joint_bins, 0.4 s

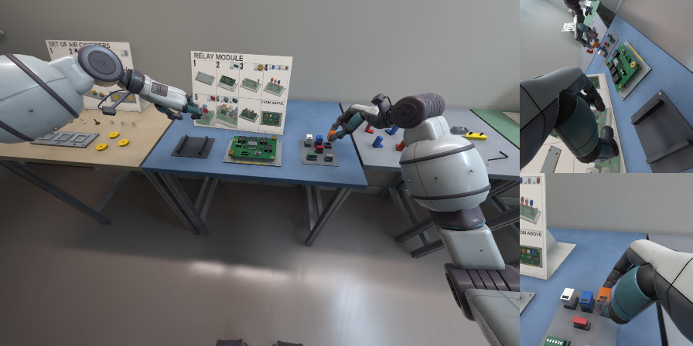R joints 58 38 -9 107 52 -76 42, 786 -268 76, 8 53 -84, 99 -14 0, 9, tips 21 37 153, 23 79 154, 9 54 86. L joints 104 65 -70 101 108 -52 -74, 780 285 135, 49 -6 -87, 2 100 -6, 17, tips 25 -32 133, 25 -85 135, 9 -54 92. Torso joints 388. Base. Camera 228 3 494, 64 2 -77, 4 -100 0

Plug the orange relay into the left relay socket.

142 113 111 140 109 115 151 0 128 128 128 128 128 128 128 128 124 128 128 128 128 128 128 128 37 128 128 128 128 128 128 128 128 128 128 128 128 128
